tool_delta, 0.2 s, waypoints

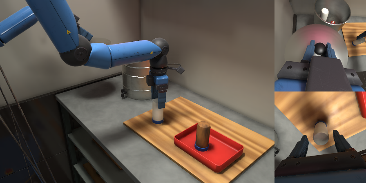R 74 504 903, 0 100 0, 26 0 -97, 72. L -235 291 1152, 70 64 32, 41 0 -91, 33. Base. Camera 614, -1 45 89, 100 2 0

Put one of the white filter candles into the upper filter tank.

R500500501 L500500499500500500468 B500500500
